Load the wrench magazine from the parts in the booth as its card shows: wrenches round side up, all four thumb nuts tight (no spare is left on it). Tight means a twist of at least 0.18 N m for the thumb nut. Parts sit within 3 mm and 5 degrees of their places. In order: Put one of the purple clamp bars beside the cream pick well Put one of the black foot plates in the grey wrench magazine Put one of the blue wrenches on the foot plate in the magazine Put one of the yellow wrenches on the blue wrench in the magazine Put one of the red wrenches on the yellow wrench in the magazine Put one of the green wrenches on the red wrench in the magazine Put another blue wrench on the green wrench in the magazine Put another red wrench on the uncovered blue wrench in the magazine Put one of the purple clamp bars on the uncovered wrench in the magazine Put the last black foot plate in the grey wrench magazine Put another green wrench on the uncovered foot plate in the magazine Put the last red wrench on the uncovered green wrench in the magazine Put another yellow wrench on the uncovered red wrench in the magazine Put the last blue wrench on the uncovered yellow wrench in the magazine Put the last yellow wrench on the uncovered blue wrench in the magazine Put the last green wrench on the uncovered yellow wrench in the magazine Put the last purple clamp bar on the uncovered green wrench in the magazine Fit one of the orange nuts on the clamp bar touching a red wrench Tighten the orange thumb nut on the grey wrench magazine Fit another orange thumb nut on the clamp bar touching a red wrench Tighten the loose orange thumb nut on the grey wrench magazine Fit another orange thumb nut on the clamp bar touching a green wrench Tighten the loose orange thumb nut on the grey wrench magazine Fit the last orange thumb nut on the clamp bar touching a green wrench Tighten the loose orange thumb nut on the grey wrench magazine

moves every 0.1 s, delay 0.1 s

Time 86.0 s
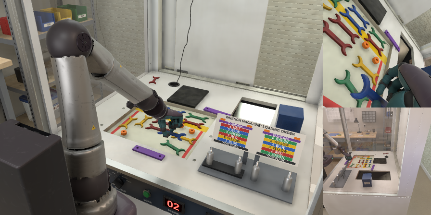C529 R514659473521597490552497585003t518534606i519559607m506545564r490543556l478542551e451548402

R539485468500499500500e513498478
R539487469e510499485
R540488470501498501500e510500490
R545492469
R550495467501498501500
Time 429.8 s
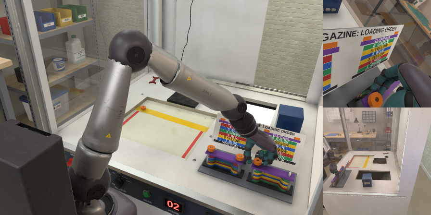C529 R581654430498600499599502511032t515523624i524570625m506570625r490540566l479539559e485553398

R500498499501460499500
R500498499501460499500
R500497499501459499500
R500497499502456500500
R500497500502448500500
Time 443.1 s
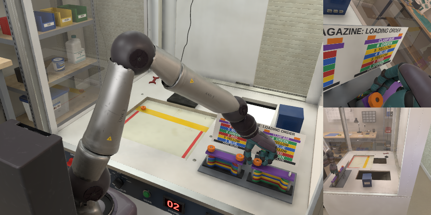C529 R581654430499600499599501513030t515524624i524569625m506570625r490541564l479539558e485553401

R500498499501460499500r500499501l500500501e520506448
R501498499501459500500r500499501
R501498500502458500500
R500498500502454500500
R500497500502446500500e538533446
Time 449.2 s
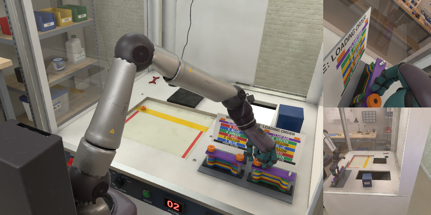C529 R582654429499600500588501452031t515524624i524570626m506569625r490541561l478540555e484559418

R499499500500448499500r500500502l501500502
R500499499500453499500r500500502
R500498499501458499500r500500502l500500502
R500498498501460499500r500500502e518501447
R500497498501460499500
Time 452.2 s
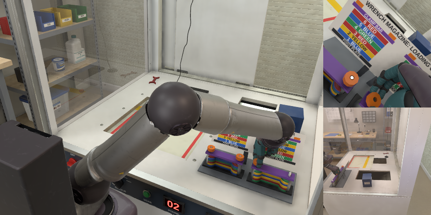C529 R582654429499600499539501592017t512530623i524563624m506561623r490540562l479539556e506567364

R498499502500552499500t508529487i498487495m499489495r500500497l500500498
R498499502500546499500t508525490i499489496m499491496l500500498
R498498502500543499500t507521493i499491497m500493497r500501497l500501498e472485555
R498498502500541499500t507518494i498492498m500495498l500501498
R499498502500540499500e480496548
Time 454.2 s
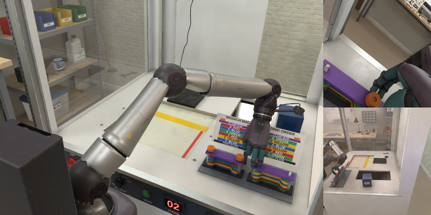C529 R581654430500600500454500411019t514530624i524564625m506562624r490543556l478542551e507584434

R501500499t505510498i499493498
Rt505512497m500496498
Rt504509498i499494499
R501500499500499500500t501503499i500498499m500499499
R501499499500494500500t500499500i500501500m500501500
R501499499500475500500t500497500i500503500m500503500
R501499499500453499500t501495500i500505500m500505500
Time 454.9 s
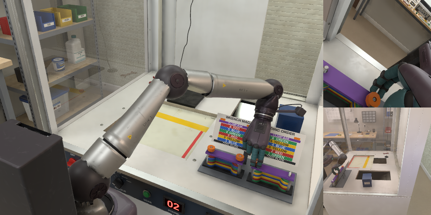C529 R581654429500600500454500411021t513529624i524565625m506563624r490543556l478542551e508585433

R500499500500438500500i500503500
R499498500500432500500m500502500
R499498500500430500500m500502501r500500503l500499503e457453473
R499499500500429499500i500501500r500499504
R498499501500429499500r500498507l501498506
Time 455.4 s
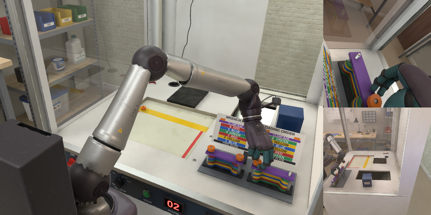C529 R582654429499600501535501406030t514524624i524569625m506568625r490543557l478541551e491569430

R498500501500431499500t501500500m500501500l500499503
R498499500500437499500r499501503
R499499500500444499500r500500502l500500502
R499499500500449499500r500500502
R500498499500454499500r500499502
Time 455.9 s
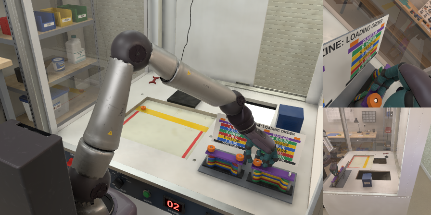C529 R582654430499600500599501484031t515524624i524570625m506570625r490541564l478539557e484554406

R500498499501458499500l501500502
R500498499501460499500r500499501e518501447
R500498499501461499500e520505449
R500498499501459500500
R500498499501458500500
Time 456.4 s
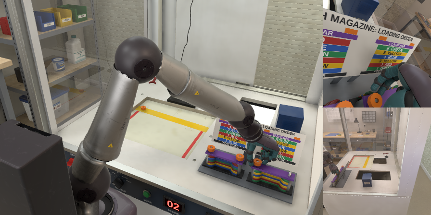C529 R581654430499600499592501540031t515524624i524570625m506570625r490540566l479539559e489554388

R500498500502455500500
R500497500502447500500e537532446
R500497500502438500500
R500497499502432500500
R500498498502430501500
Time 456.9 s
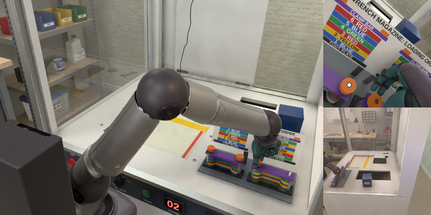C529 R581654430500600498542502591031t515524624i524570625m506570625r490540566l479539559e503564366

R500498498501430501500
R499499498501437501500
R499500499501458501500
R498500499500479501500
hold
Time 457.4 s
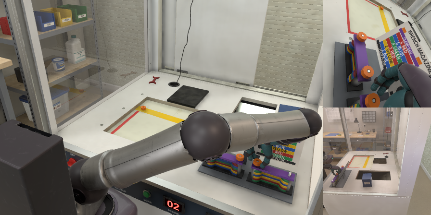C529 R582654430501600500451500587031t515524624i524570625m506570625r490540566l479539559e523584364

hold
hold
R499499500500501501500t500502500i500498500m500498500
R499499500500502500500t500504500i500495500m500495500
R499498499500503500500t500504500
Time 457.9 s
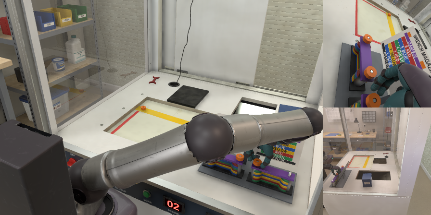C529 R582654430500600500446500584029t515525624i524569625m506569625r490540566l479539559e524586366

R499498499500506500500t500499500i500495500m500495500
R499499500500525500500t500508498i499497499m500497499r500500499l500500499
R499499500500546500500t502522493i498491497m500492496r500500497l500500498
R498499499500562499500t504538484i497483493m499484492l500500497
R498498500501568499500t505539482i497481492m499484492r500500497
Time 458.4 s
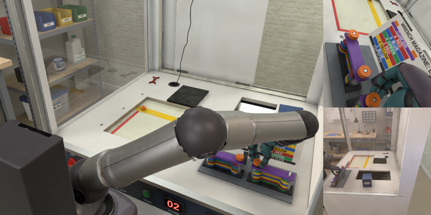C529 R582654429500600499489501599018t514529623i524563625m506561623r490540564l479539557e515576361

R498499501501569499500i497481493r500500497l501501498
R499499501501568499500t507537483m500486493r500500497l501501498
R499499501500560499500t507533486i498484495m500487495r500500497l500501498
R499499501500552499500t507529489i498487496m499490496r500500497l500500498
R499499501500546499500t507523492i498490497m499492497l500500498
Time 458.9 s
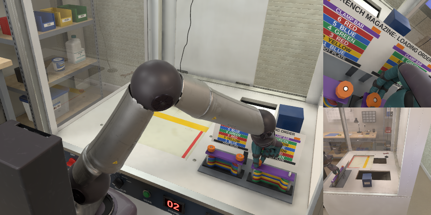C529 R582654429499600499569501572017t512530624i524562625m507561624r490540560l479541554e498559372

R499499501500543499500t507517495i498493498m499495498r500501498l500501498e472485556
R499499501500541499500t506512497i499495498m500497499r500501498l500501498e476491552
R499499502500539499500t505510498i499496499m500498500
R499499502500540499500i499494498r499501499e482501550
R499499502499543500500t505516495i498492497m500495498
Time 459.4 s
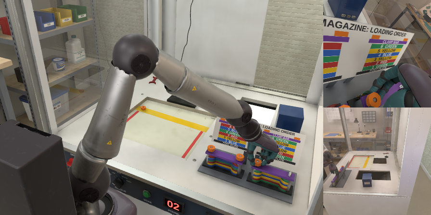C529 R582654429499600501598501517019t514529624i524563625m506562624r490541557l478541552e487553395

R500499502499547500500t505517495i498491497m500494497r500502499
R500499502499552499500t505519494i498489497m500492497
R500499502498559499500t505524492i498487496m500490496
R500499502498565499500t505525491i498486496
R501499502498569500500t505525492i498487496e524536550
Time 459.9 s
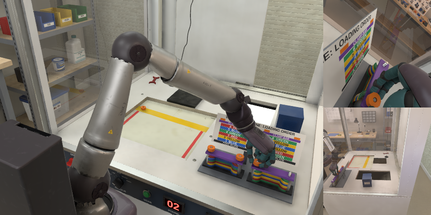C529 R581654429499600501583501444018t514529624i523563625m506561624r490543556l478541551e483557416

R500499501499570500500t505523492i498488496m500492497
R500499501499570500500t506521494i498490497m500493498
R500499501499569500500t506517495i499492498m500494498
R500500501499569501500t506515496i499493498m500495498
R500500500500558501500t505511497i499494498m501496498
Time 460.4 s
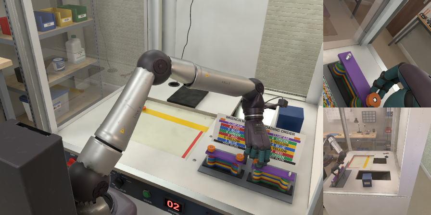C529 R581654429501600500483500401018t514530624i524563626m505562625r490543556l478541551e501579435

R500500500500537501500t505509498i499495498m501497499
Rt505508498i499494498
Rt505511497i498492498m500495498
Rt505514496i498491497m500493497
hold
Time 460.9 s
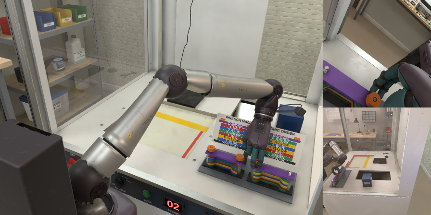C529 R581654429500600500453500412019t515529624i524564625m506562625r490543556l478541551e508585434

Rt503511497i499492498m500495498
Rt501504499i500497499m500498499
R500499500500496500500t500499500i500501500m500501500
R500499499500477500500t500497500i500503500m500503500
R500499499500455500500t501495500i500505500m500505500
R500499499500438500500e455458494
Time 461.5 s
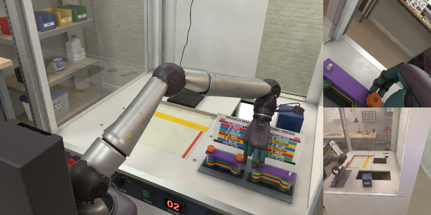C529 R582654429500600500465500406024t515527624i524566625m506565625r490543556l478541551e506584434

R499499500499432500500t500498500m500503500
R499498500499430500500r500497503l500499504
R498499501499429500500r500498506l500499503
R498499501499429500500m500501500r500499504l501497504
R498500502500430499500r500500503l501499504
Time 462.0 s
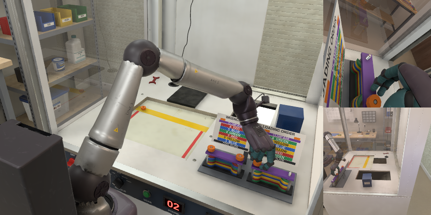C529 R582654429499600501561501421030t515524624i524569625m506569625r490540560l478540554e488565427

R499499502500436499500r500500502l500499504
R499499501500443499500m500501501
R499499500500449499500r500500502l500500502
R499499499500454499500r500500502
R500498499500458499500
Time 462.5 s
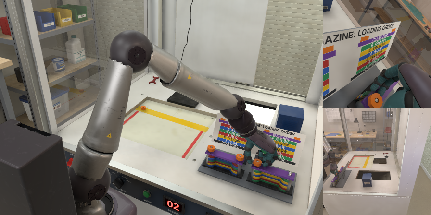C529 R582654430499600500600501497031t515524624i524569625m506570625r491540564l478539559e483554407

R500498499501460499500r500500502e519500446
R500499499501460500500e521504447
R500499499501459500500
R500499500501458500500
R500498500501455500500
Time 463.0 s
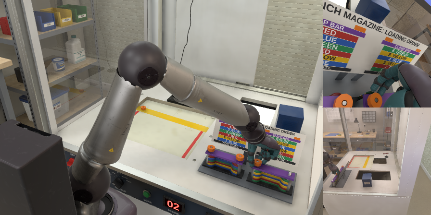C529 R581654429500600499584501555031t515524624i524569625m506569625r491540566l479539560e491554385

R500498500502447500500m501501500
R500497500502438500500e545541452
R500497499502432501500
R500497499502430501500
R500499498501430501500m499500500
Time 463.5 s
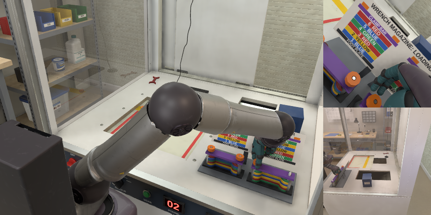C529 R581654430500600499514501599031t515524624i524569625m507570625r491540566l479539560e507568364

R499499498501435501500
R499500499501455501500
hold
R498499498500492501500
hold
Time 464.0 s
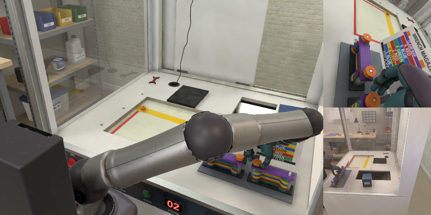C529 R582654430500600500447500585031t515524624i524569625m506570625r491540566l479539560e524585366

hold
Ri500499500m500499500
R499500500500501500500t500504500i500495500m500495500
R499499500500502500500
R498499499500503500500t500504500i500495500m500495500
R498499499500507500500i499499499m500499499
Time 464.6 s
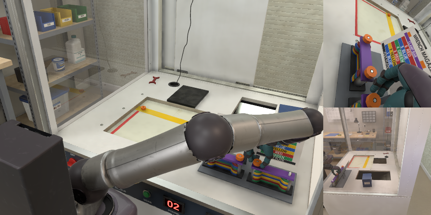C529 R582654430500600500447500585025t515526624i524565625m506566625r491540566l479539560e524585366

R498499500500525499500t501515496i498494498m500494497r499500498l500500498
R499499501500546499500t503522493i498490497m500492496r500500497l501500497
R498498500500561500500t503520494i499492498m500494498r500500497
R498498500500568500500t504523492i499490497m500493497r500500497l501501497
R498499500501570500500t505526490i498489496m500491496r500500497
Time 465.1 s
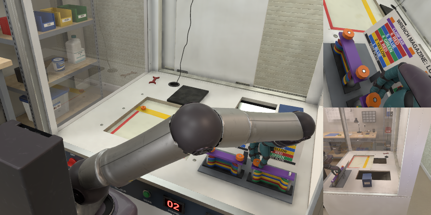C529 R582654429500600499489501599019t514529624i523563625m506562624r490540563l479539557e515576362

R498499501500569499500t506528489i498488496m499490496r500500497l500500498
R498499500500559499500t507529488i498487495m499489495r500500497l500500498
R499498501500547499500t507530487i498486495m499488495l500500498
R499498501501539499500t508528489i498487495m500489496r500501497l500501498
R499498501500536499500t508526490m500490496l500501498
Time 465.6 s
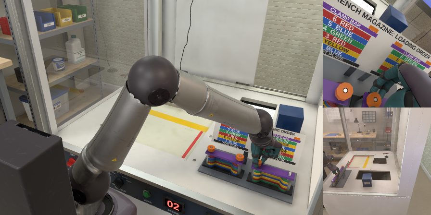C529 R582654429499600499573501569017t512530623i524563625m505562623r490540559l479540553e496557376

R499499501500535499500t508524491i498489496m500492497
R499499501499535499500t508521493i498490497m500493497r499501499l500501499
R499499501500535499500t508520493i498491497
R500499501500535499500t508519494m501494498r499502499
R500499501499535499500t508518494
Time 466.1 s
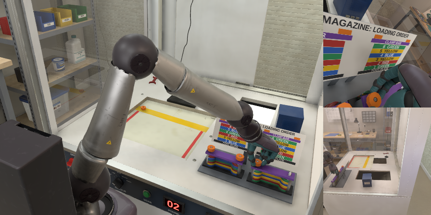C529 R581654429499600500597501522018t512530623i523563625m505562624r490542556l478541551e486553398

R500499501499535500500t508519494
R500499502499535500500t508520493i498490497m500493497
R500498502499535499500t508521493i498489497m499492497
R500498502499535499500
R500498501499535499500
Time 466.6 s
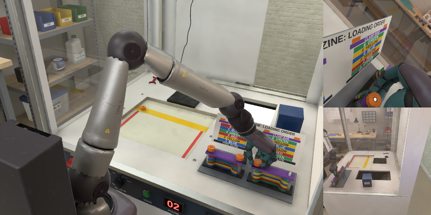C529 R581654429499600501596501471018t512530623i523563625m506562624r490543556l478542551e480557418

R500499501499536500500t509521493
R500499500499536500500
R500498500500535500500t509519494i499490497m500493497
R499499500500535500500e514521523
R499499499500535500500t508518495i498492497
